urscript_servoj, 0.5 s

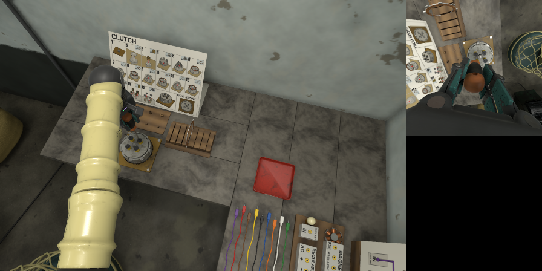R joints 141 25 40 85 -41 -76 -38, 811 -175 276, 2 4 -100, -95 32 -1, 31. Torso joints 480. Base. Camera 543 -581 1071, 37 17 -91, 41 -91 0
servoj([2.4581, 0.4446, 0.6941, 1.4838, -0.7225, -1.3185, -0.6623])
rq_move(185)
set_torso([0.480])
set_base([0.000, 0.000, 0.0000])

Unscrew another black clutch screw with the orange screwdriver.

servoj([2.5706, 0.2832, 0.4485, 1.5013, -0.5239, -1.2008, 0.3560])
rq_move(254)
